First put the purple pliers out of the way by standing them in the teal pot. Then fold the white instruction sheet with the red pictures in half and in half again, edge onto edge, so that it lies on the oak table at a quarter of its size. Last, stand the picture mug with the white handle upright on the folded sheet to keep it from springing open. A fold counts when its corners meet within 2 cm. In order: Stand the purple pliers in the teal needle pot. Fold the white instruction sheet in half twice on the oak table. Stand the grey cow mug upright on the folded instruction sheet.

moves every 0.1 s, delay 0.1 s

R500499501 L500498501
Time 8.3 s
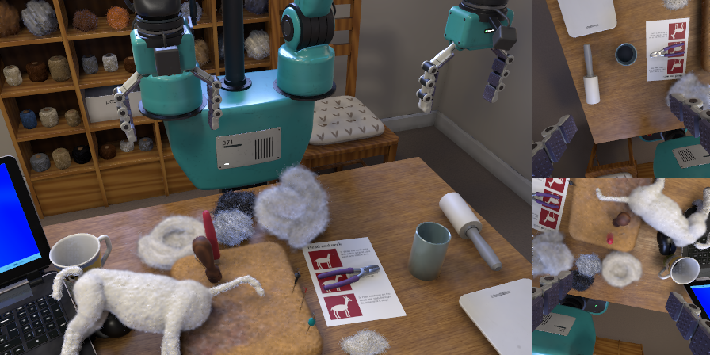C536 R459593417500600500405500470116e438505518 L576590434500600500405500470116e531509530

R500501501 L499501501
R500508501e500509498 L499508501e501510498
R500516501e500518498 L499516501e501519498
R499521501e500524499 L500521501e501525498
R499518501e500522499 L500518501e501522499
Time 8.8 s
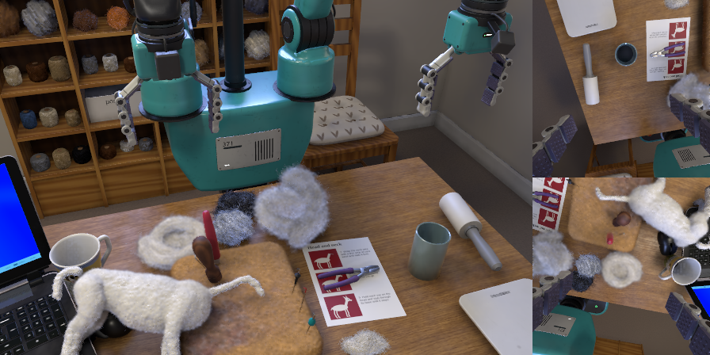C536 R459596417500600500405500470116e438507518 L576592434500600500405500470116e532511530

hold
hold
hold
R500500501
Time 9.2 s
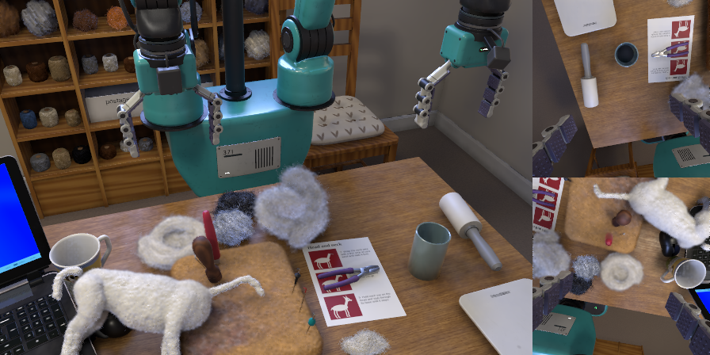C536 R459600417500600500405500470116e438513518 L576597434500600500405500470116e531516530

hold
hold
hold
L489507496499490499494
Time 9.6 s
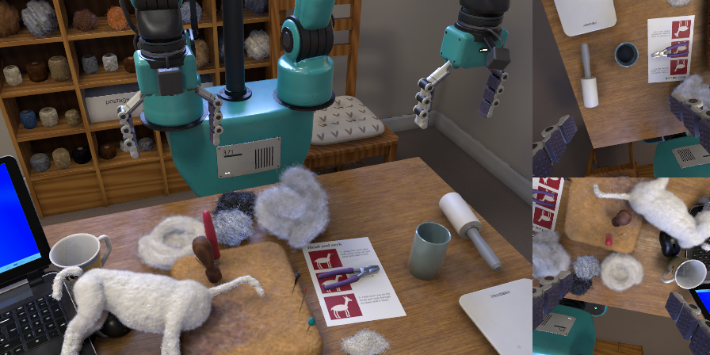C536 R459601417500600500405500470116e438513518 L576597434500600500405500470116e531516530

L478515491499479499487
L467522487499470498500
L463525485499466498488
L461526484499464498500
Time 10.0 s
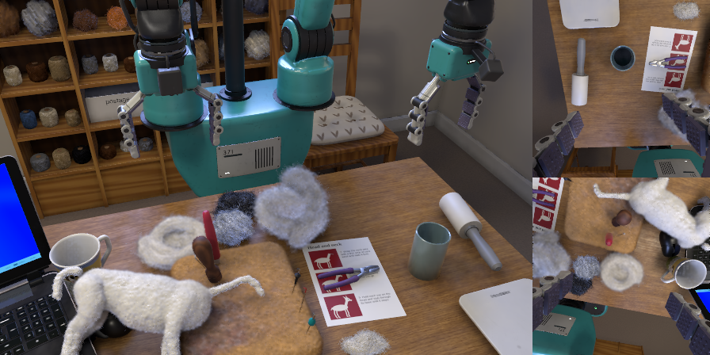C536 R459601417500600500405500470116e438513518 L570602431501600500414501450100e531516529

L461526484499463498492
L461526484498463498500
L461526484498463498493
L461526484498462499500
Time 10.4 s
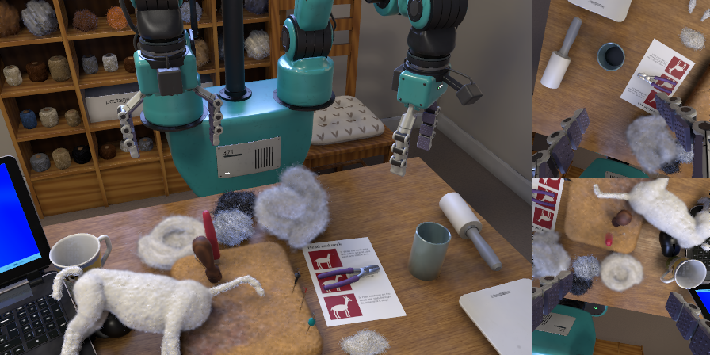C536 R459601417500600500405500470116e438513518 L557611426505600500440502420086e529517525

L461526484499462499493
L461527484499462499500
L461528484499463498493
L460531484498463498500
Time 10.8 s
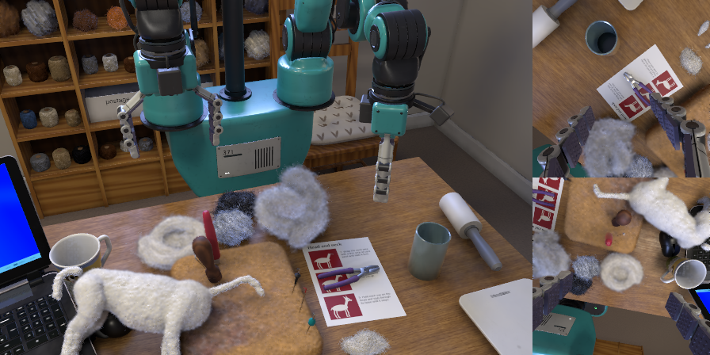C536 R459601417500600500405500470116e438513518 L545620420507600501478502402073e527519519

L460536484498464498495
L462542484498468499500
L465548485499473499500
L471552488499481500500
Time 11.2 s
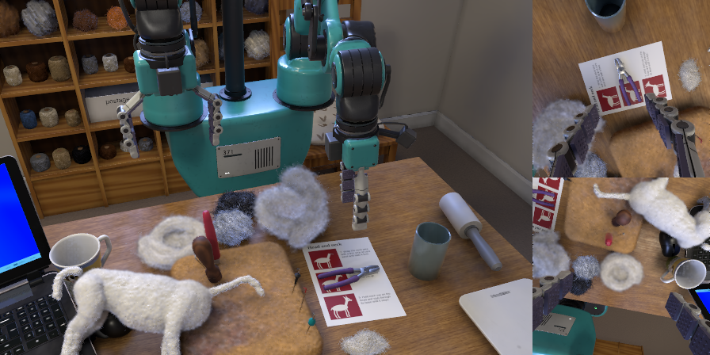C536 R458601417500600500405500470116e438513518 L533633415509600502516501401064e524523509

L477554490500488500500
L482555493
L485554494
L488547496
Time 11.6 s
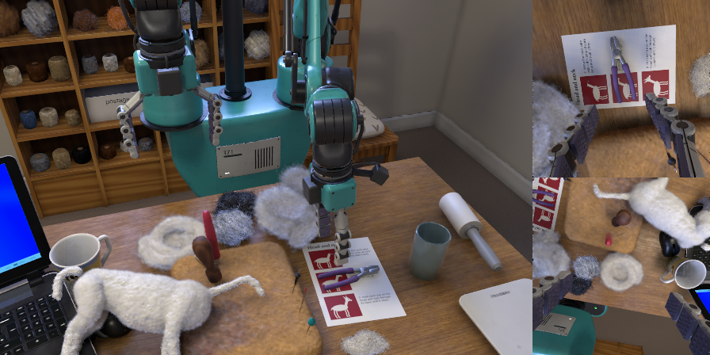C536 R458601417500600500405500470116e438513518 L525650411509600503530500404064e521531498

L491537497
L494522499
L497511500
hold
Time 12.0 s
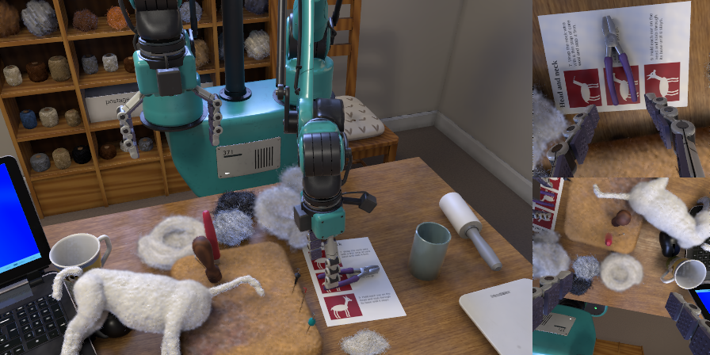C536 R458601416500600500405500470116e438513518 L522662410509600503530500405064e519538490

hold
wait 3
L500498501
L500497501
L500496502
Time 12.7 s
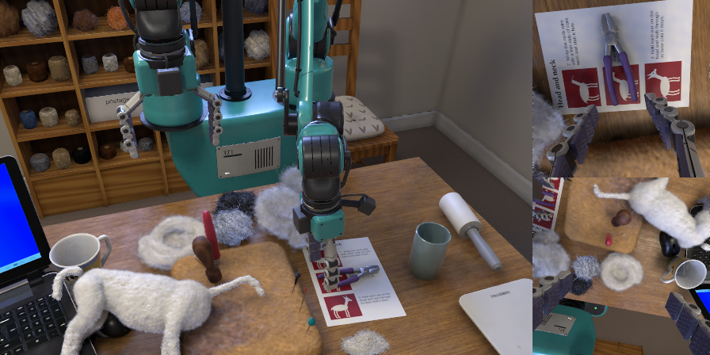C536 R458601417500600500405500470116e438513518 L522663410509600503530501405064e519538489

hold
hold
hold
hold
L501500500499500500493
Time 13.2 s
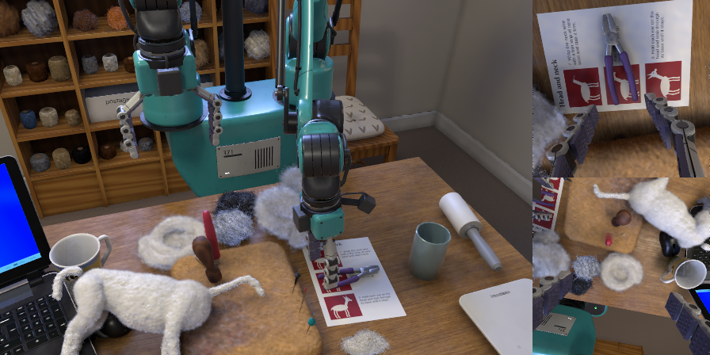C536 R458601417500600500405500470116e438513518 L522662410509600503530500405064e519538490

L501502499
L502504499
L502505499
L501506499
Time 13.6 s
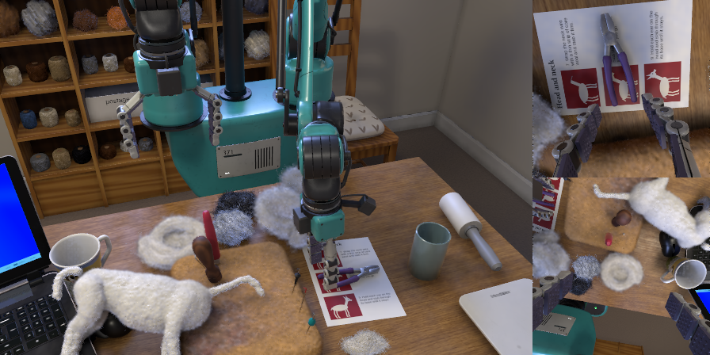C536 R458601417500600500405500470116e438513518 L522663410509600502530500405057e519538489

L501506499
L501506499500501500500
L501506500
L501506500
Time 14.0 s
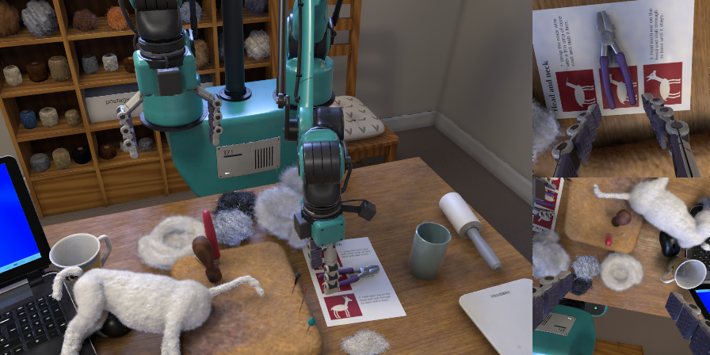C536 R458601417500600500405500470116e438513518 L523666409509600502529500404057e519540488

L500506501
L500506501
L500506501
L500505501
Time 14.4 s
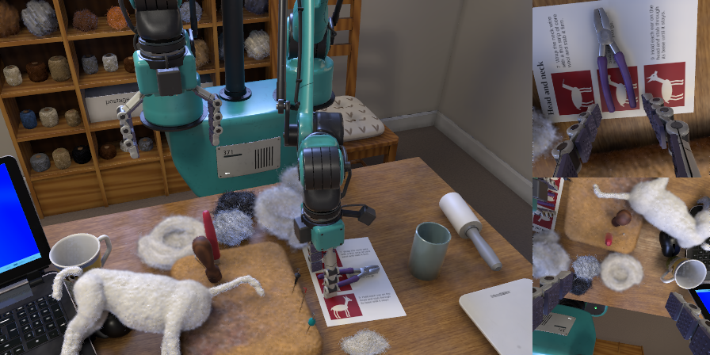C536 R458601417500600500405500470116e438513518 L523668409509600502529500404057e519541486

L500498501500500500497
hold
hold
hold
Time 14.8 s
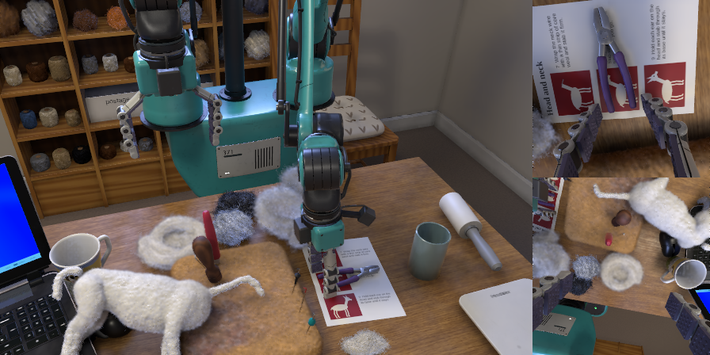C536 R458601416500600500405500470116e438513518 L523668409509600502529500404055e519542486

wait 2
L500497500
L500496500500500500490
L500496501500500500490
L501497501500500500460
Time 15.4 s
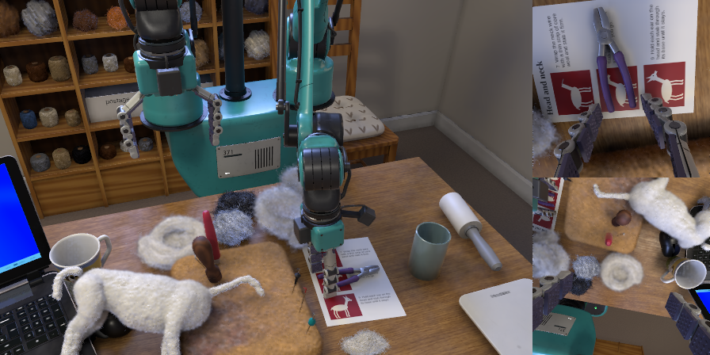C536 R458601417500600500405500470116e438513518 L522668409509600503529500404054e519542486

L501498501500500500460
L501498501500500500490
L500498501500500500490
L500495501500500501490
L502481501499500504500
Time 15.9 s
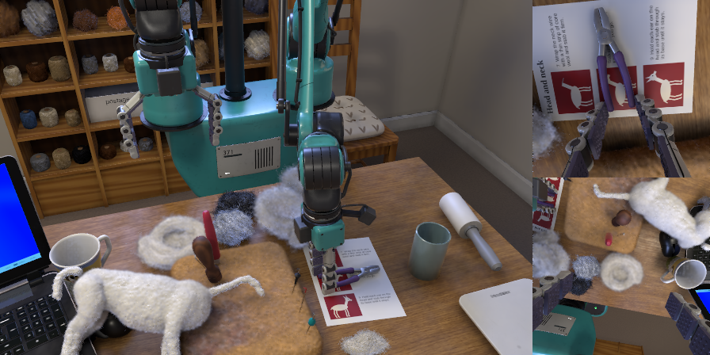C536 R458601417500600500405500470116e438513518 L523668409509600503529500404038e519541486

L505464502497499508500
L513448504494499515500
L522439505491498522500
L529435506490498527500
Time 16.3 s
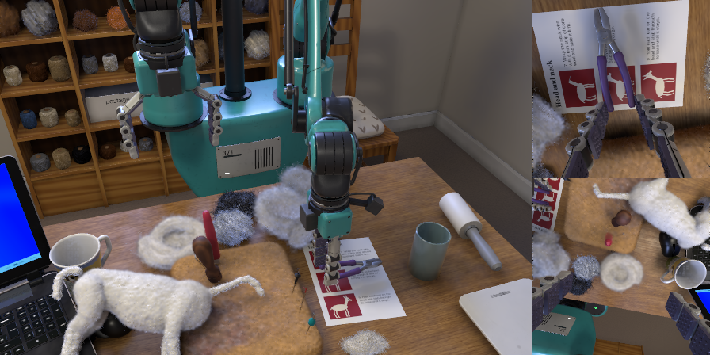C536 R458601416500600500405500470116e438513518 L524659409501600500530500404038e522536492

L533434506489498530500
L534433507488498531500
L536433507488497532500
L540436508487497533500
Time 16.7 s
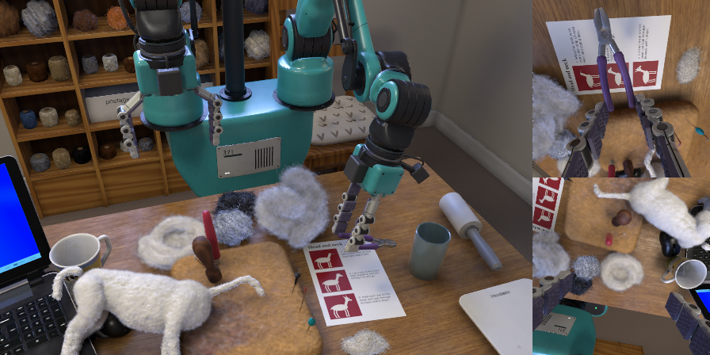C536 R459601417500600500405500470116e438513518 L533639411471595490532499405038e532527505

L545442508487497534500
L553454510487498535500
L561466512487498536500
L566477513487498536500
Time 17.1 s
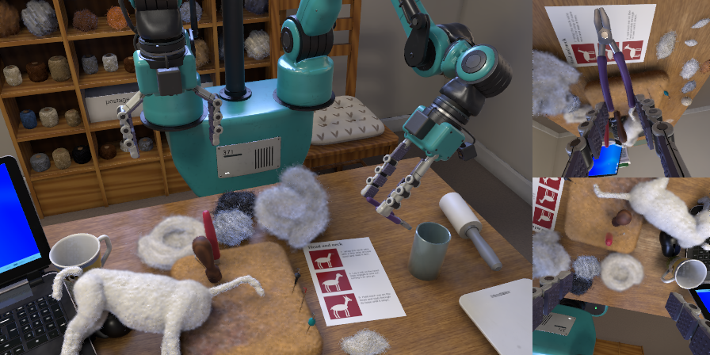C536 R459601417500600500405500470116e438513518 L546621413440577476535499406038e542525511

L567484514487498534500
L558489513489499528500
L545493512491499522500
L528495508
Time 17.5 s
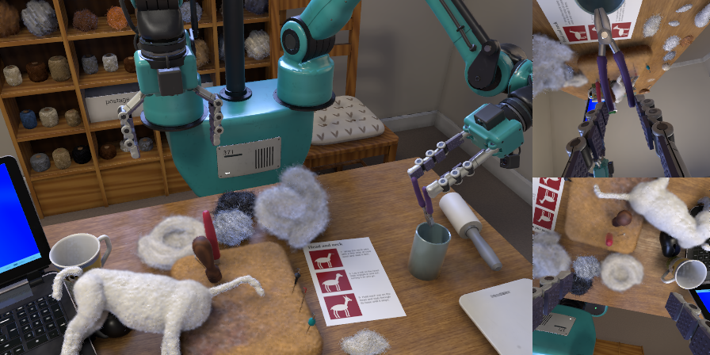C536 R459601417500600500405500470116e438513518 L567615417418546466538500407038e560535507

L514497505497500507500
hold
hold
hold
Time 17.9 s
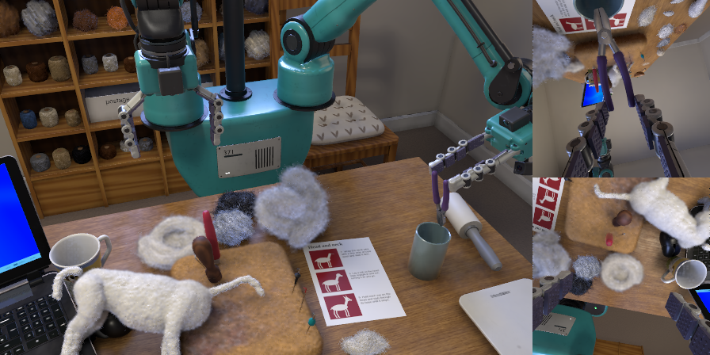C536 R459601417500600500405500470116e438513518 L574614419413534464538500408038e566540506

hold
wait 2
L497498500
hold
L497498500
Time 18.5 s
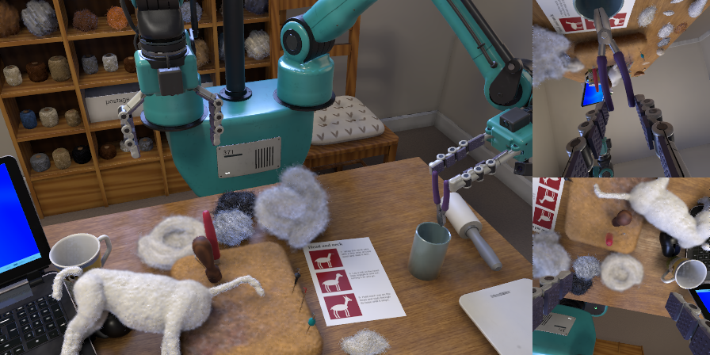C536 R459601417500600500405500470116e438513518 L574614419413534464538500408038e567541506

L498498500
hold
hold
L500513501
L500528501
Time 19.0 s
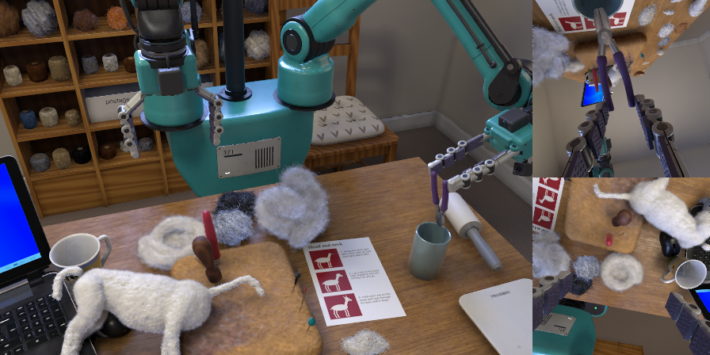C536 R459601417500600500405500470116e438513518 L573614419413534464538500408038e566541505

L501544501
L500552501
L500554501
L499550501
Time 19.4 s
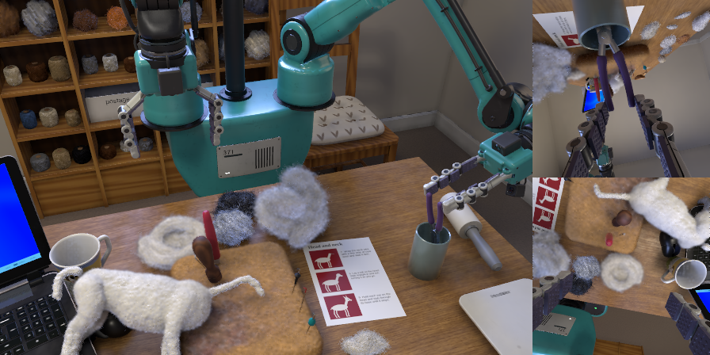C536 R459601417500600500405500470116e438513518 L574628419413534464538500408038e570547502

L499539501
L499528501
L499515501
hold
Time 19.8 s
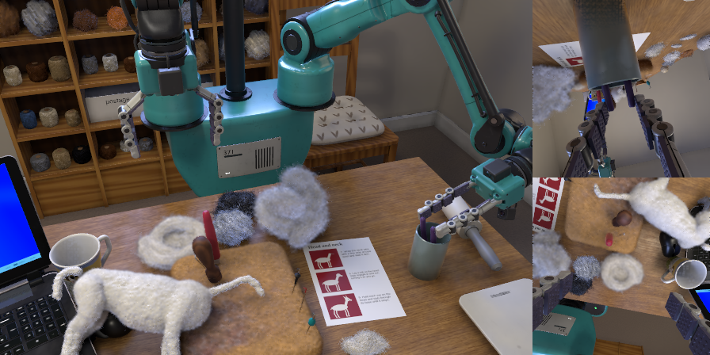C536 R459601417500600500405500470116e438513518 L574641419413534464538500408038e574555497

hold
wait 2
L500498500500500500500
hold
hold
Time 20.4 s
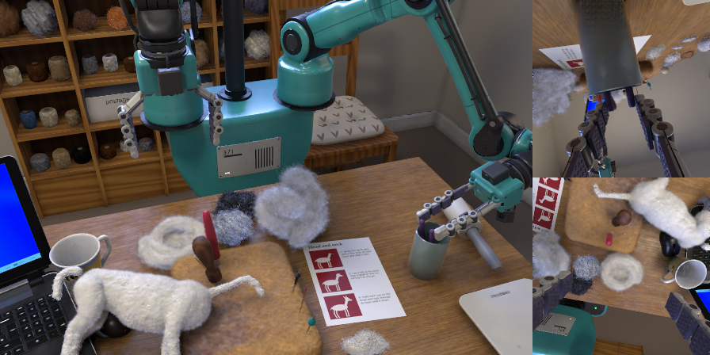C536 R459601417500600500405500470116e438513518 L574642419413534464538500407038e575557497

hold
L499498501500500500500
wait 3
L499498501500500500524
hold
hold
